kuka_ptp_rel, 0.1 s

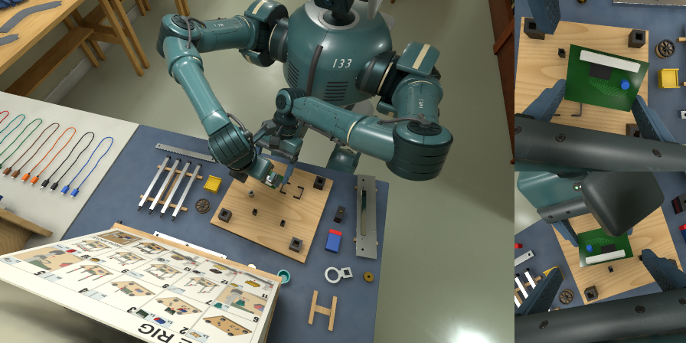R joints 117 8 -111 77 -43 92 -120, 418 -3 207, -34 -1 -94, 0 100 -1, 110. L joints 111 13 -103 126 -106 83 -65, 367 4 138, 49 0 -87, 0 -100 0, 89. Torso joints 349. Base. Camera 697 226 805, -40 -33 -86, -55 83 -6

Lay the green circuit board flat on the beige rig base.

R: PTP_REL {A1 -0.06, A2 -0.09, A3 0.01, A4 0.11, A5 -0.05, A6 -0.15, A7 0.15}
L: PTP_REL {A1 0.05, A2 -0.07, A3 0.11, A4 0.09, A5 0.09, A6 0.09, A7 0.13}
L: GRIP(78.7)
